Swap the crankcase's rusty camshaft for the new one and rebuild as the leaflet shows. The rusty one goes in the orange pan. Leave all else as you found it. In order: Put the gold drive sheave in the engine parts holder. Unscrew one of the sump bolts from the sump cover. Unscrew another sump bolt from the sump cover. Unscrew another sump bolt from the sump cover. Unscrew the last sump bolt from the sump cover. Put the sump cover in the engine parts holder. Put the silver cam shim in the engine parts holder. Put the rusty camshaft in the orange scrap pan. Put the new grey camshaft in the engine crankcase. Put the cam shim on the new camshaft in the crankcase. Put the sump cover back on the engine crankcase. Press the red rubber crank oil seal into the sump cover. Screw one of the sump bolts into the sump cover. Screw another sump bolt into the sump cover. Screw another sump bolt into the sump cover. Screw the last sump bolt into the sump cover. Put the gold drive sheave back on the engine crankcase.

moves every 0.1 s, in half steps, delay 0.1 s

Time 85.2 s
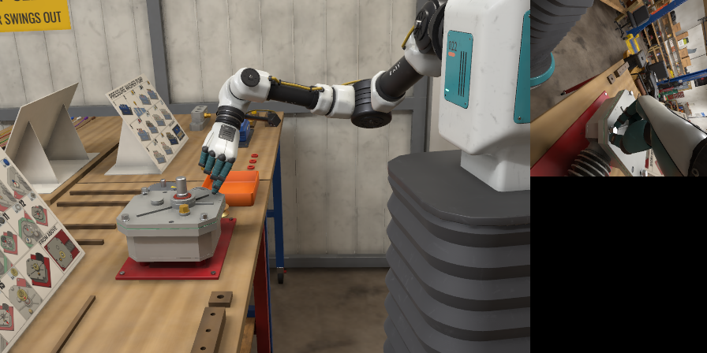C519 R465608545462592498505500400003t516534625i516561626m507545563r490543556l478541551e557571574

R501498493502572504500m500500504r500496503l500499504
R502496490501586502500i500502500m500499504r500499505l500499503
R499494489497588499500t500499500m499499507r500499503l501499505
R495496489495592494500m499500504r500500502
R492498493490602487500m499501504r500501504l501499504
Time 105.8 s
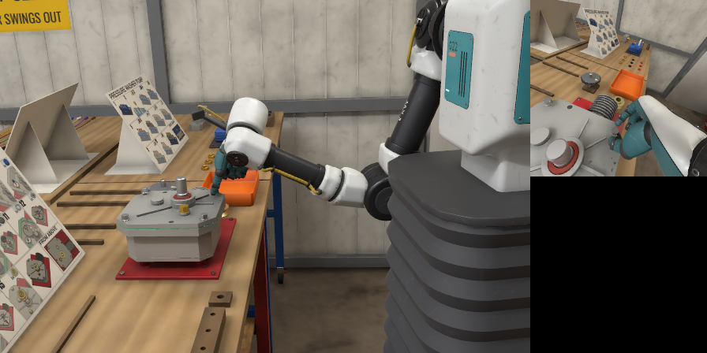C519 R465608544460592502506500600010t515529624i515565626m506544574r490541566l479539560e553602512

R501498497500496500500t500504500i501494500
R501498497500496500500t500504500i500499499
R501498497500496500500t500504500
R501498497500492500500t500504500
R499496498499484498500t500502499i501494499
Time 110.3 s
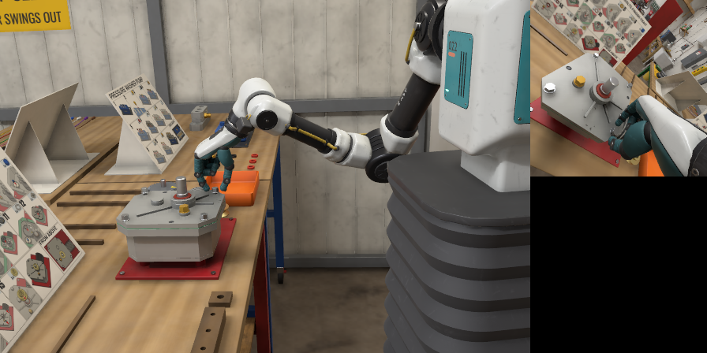C519 R465607544500600504402499518011t515528624i515566625m506543574r490541565l479539560e560595547

R507500501466612525500
R508500498474614528500
R508500494482614528500
R506500490490608525500
R504500489495592518500
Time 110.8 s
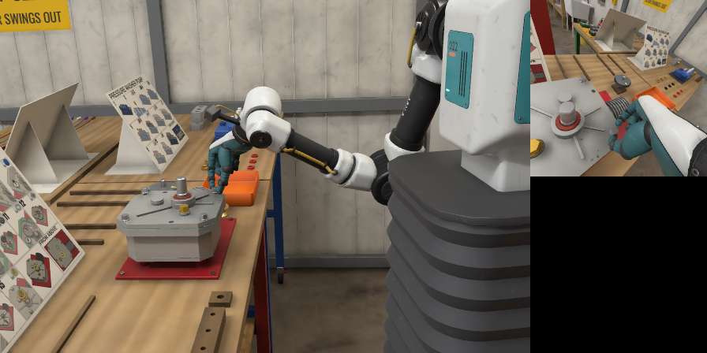C519 R465607545472595487458500591011t515528624i515566625m506543574r490541565l479539560e559602527

R501500493498568510500
R500498496500536504500
R501498497501514502500
hold
hold
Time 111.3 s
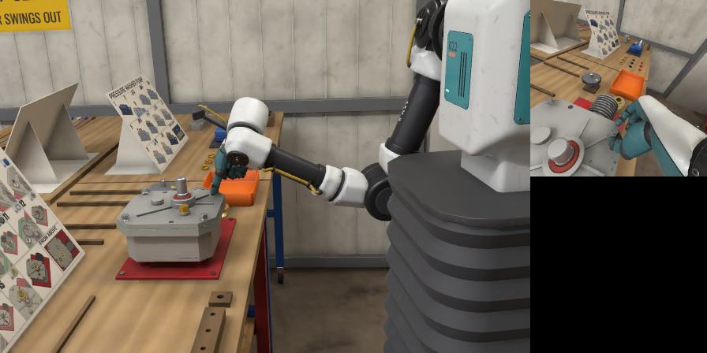C519 R465608544460592502506500600011t515528624i515566625m506543574r490541565l479539560e553603512

Rt500503500i501496500
R501498497499496498500t500504500i501495500
Rt500504500
R502498499502496499500t500504500i500495500
R502496499502496499500t500503500i499500500
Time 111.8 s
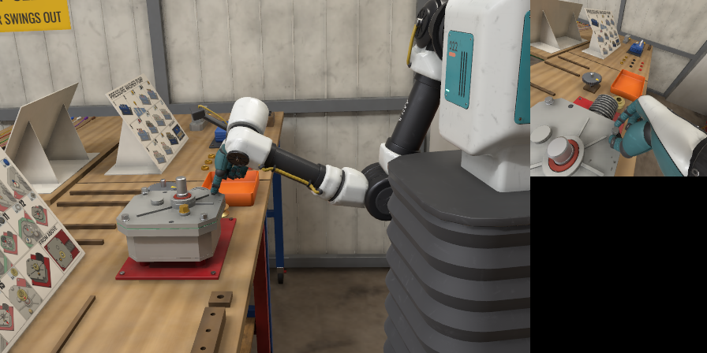C519 R465608544461592501504500600006t515531624i516562626m506543574r490541565l479539560e553603513

R501496497500496500500t500503500
R501496497500492500500t500504500
R502498499499486498500
R501496502501462493500
R499496503503438488500t500505498i501492498m500500499l500500499
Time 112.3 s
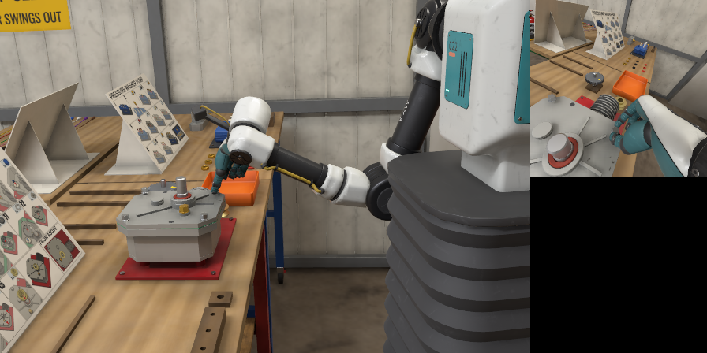C519 R465608544461592499498500600002t516536624i515562626m506543574r490541565l479539560e554603514

R497496504508410480500t500511496i502486496m501500497r500500497l501500498
R495494503512392474500t501516494i503482494l501500497
R493494499521382470500m500500497r500500497
R493494494532378469500t501517494m500500497r500500497l501500497
R496494491542380476500m500500497
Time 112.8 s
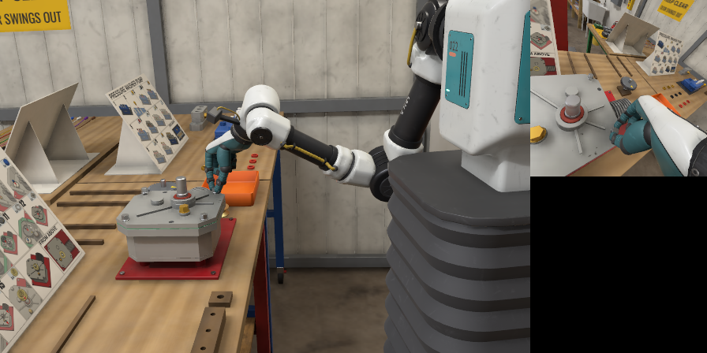C519 R465608545485598487431500572000t516536624i516559625m507544571r490541563l479539557e560600536

R497496488546380485500m500500497r500500497l500500498
R501496488548380495500m500500497r500500497l500500498
R504498489546378503500
R507498492540378510500m500500497r500501498l500501498
R509498496532380516500
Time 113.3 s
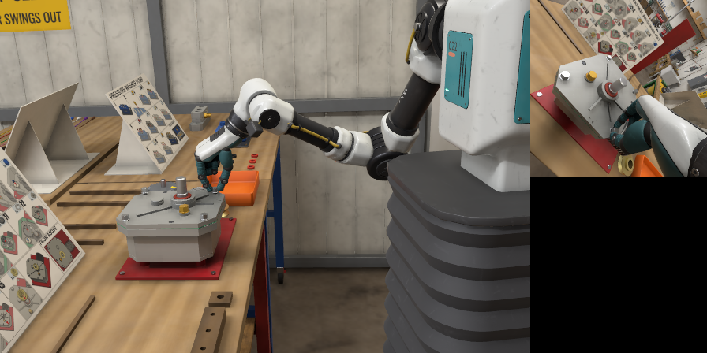C519 R465608544495598520402500479000t516536624i516559625m507544567r491540558l479539553e562593551

R508498498519390517500m500500497r499501498l500501499
R507498501510400513500
R505498502503408507500
R502498504502410504500m500501499r500502499l500501499
R500498504500416500500
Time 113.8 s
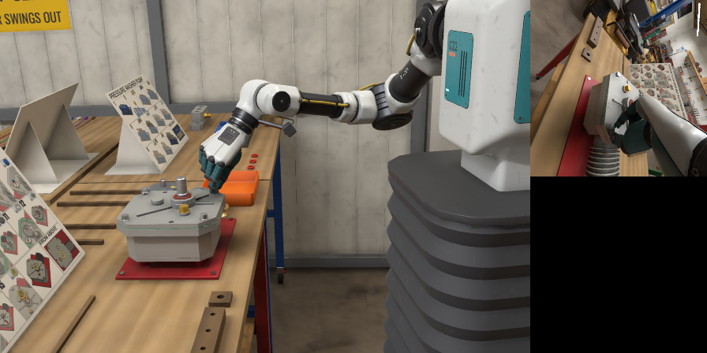C519 R465608544463592515463501407000t515536624i516559625m507544563r490541556l479540552e565568578

R499496503498430496500
R500496500497446495500
R499496498498470496500
hold
R502496495500498500500
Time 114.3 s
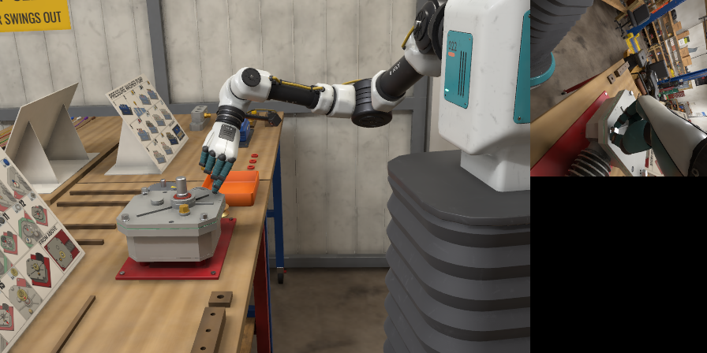C519 R465607545462592497508500400001t516536624i516559625m507545563r490543556l478541551e557570574

hold
hold
R501498497t500509497i501492497
Rt500501500i500501500
R501498497500508500500t500498500i500502500
R500498496501522502500t500496500i499504500
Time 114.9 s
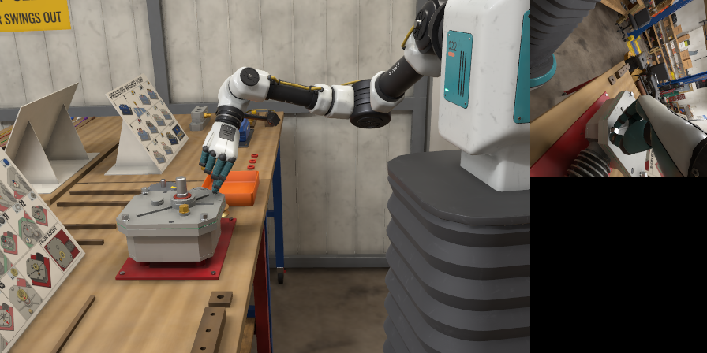C519 R465607545462593497508500400003t516535625i516560625m507545563r490543556l478541551e557570574

R502498495502548504500t500494500i499506500m500500502r500499502l500499501
R502498495502570504500t499494500i499504500m500497504r500497503l500498505
R503496492501582502500t500497500i500502500m500500505r500499505
R499496489497584499500m500500504r500499503
R495496489496590495500m499502505r500500502l501500502
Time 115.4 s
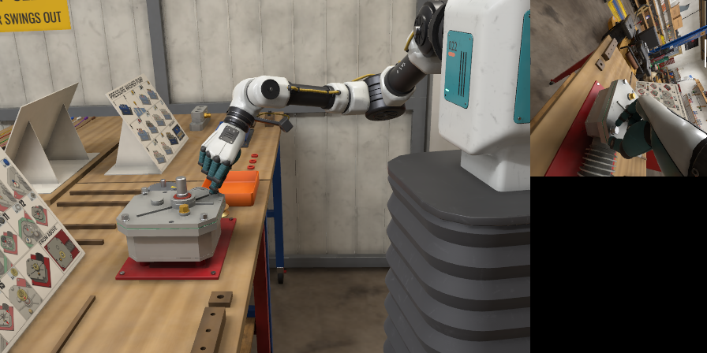C519 R465608545465592516460501408011t515528625i515565625m507544567r490541560l478539555e567571576

R492496493490600489500m499500506r500500502l501500502
R491496495482610486500r500500502
R491494500473614486500t499500500r500500502l500500502
R492496502465616488500m500500501r500500502
R495496504461616492500r500500502l500500502
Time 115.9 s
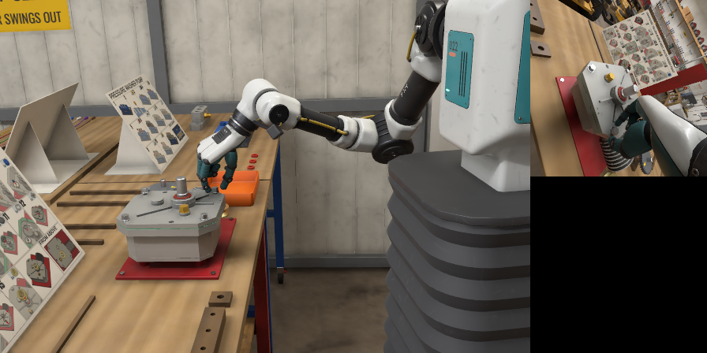C519 R465607544492598520405499470011t515528625i515565625m506544573r490541563l478539558e562592553

R500498504456614501500r500500502
R503498507456614510500
R507498506459614517500r500499501
R508498503465614523500
R508500498474614528500
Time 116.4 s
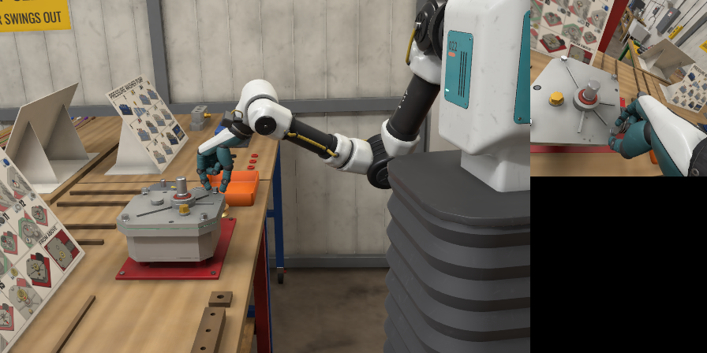C519 R465607545493599490415499553011t515528625i515565625m506544574r490541565l478539560e560597542

R508500494482614528500
R506500490490608525500
R504500489495592518500
R503500492499568512500
R500498496500536504500
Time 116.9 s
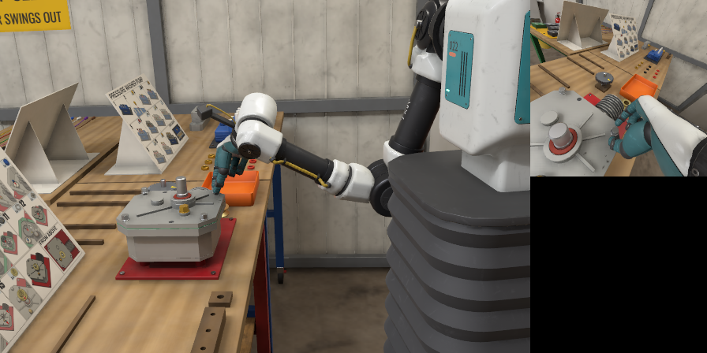C519 R465607544462593496489500599011t515528625i515565625m506544574r490540566l478539560e556603517

R502498499
R502498499502502499500
hold
hold
Rt500504500i500497500
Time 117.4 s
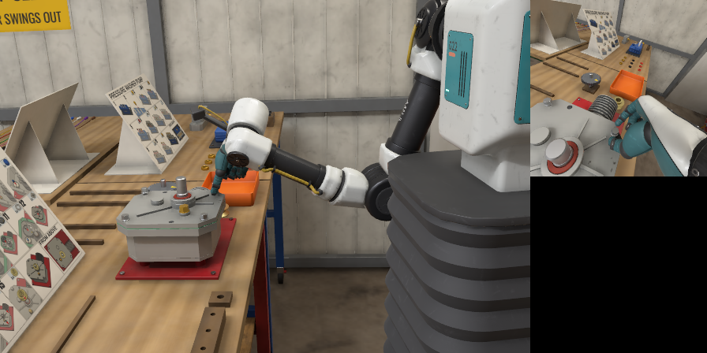C519 R465608544460592503506500600011t515528625i515565625m506544574r490540566l478539560e553603512

R501496497499498498500t500506500i500496500
R501496497499496498500i500495500
R502496499500496500500t500505500i500495500
R502498499500496500500t500505500i500495500
R501498497500496500500t500505500i500500499
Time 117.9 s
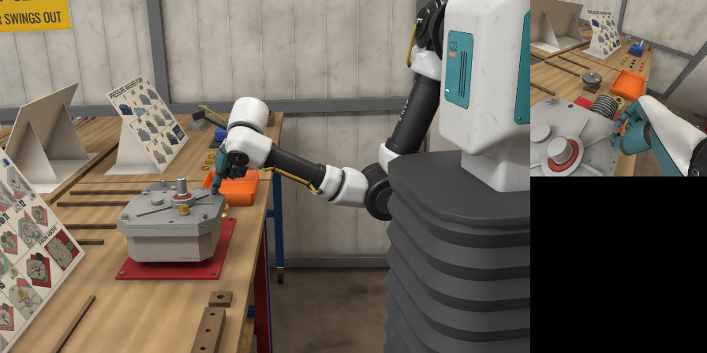C519 R465607544461592502504500600003t515534625i515561626m506544574r490540566l478539560e553603513

R501496497500492500500t501504498i501495498
R499496498499486498500t501510496i502488496m500500498r500501498l501500498
R498496501501462493500t501515494i503482494m500500497r500500497
R499496503501436488500t501516494i503482494m500500497r500500497l501501497
R497494504507410481500m500500497r500500497
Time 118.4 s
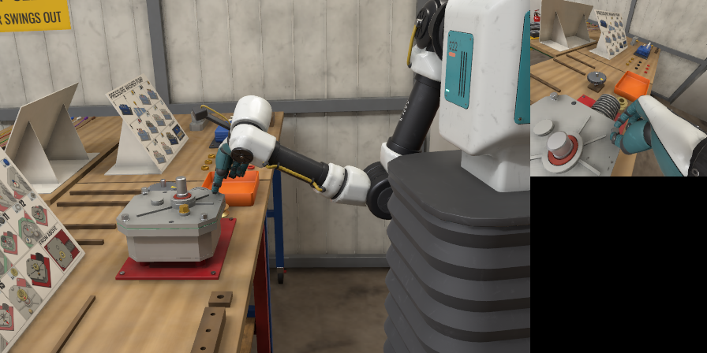C519 R465608544463593497492500600000t515537624i516560625m506544572r490540564l479539558e555603516

R494494501514392473500m500500497r500500497l501500497
R492494497523382469500t502516494m500500497r500500497l500500498
R493494494532378469500m500500497r500500497l500500498
R496496491540378477500m500500497r500501497l500500498
R497496488546380485500
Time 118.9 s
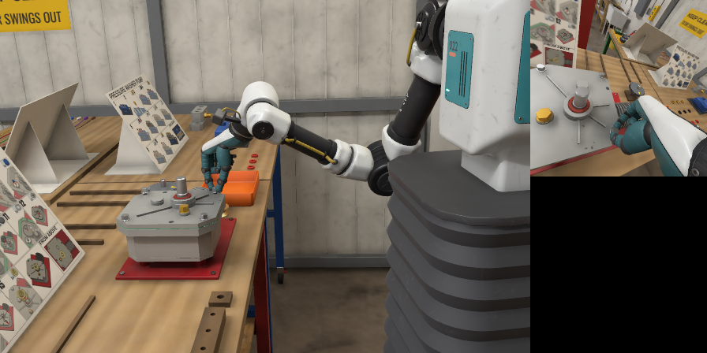C519 R465607545493599490417500556000t515536624i516559625m506544568r490540560l479540554e559598540

R501496488548380495500m500500497l500501498
R504498489546380503500r499501498
R507498492539380512500
R509498496532380516500m500501498r499501499l500501499
R510498498521388517500
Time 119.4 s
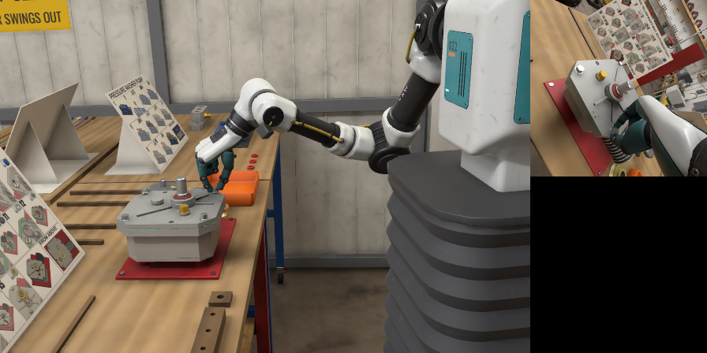C519 R465607544489596524408500460001t515536624i516558625m506544564r490542556l478541552e564590556

R507498501510400513500
R505498502504406509500
R504498503502412504500
R502498504500418500500
R501496502498430496500
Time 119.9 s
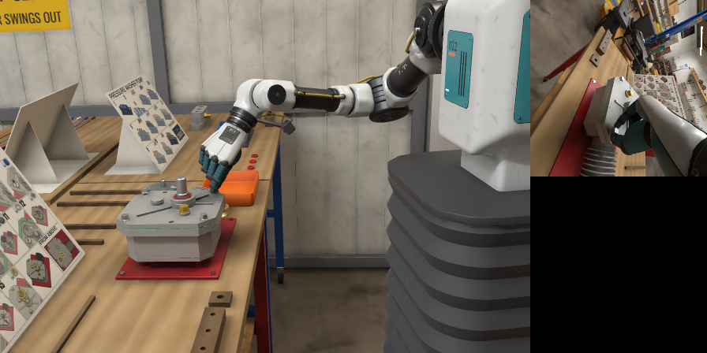C519 R465607544461592510477501403001t515536624i516559625m506546563r490542556l478541551e563568577

R500496500497446495500
R499496498498468496500
hold
hold
hold
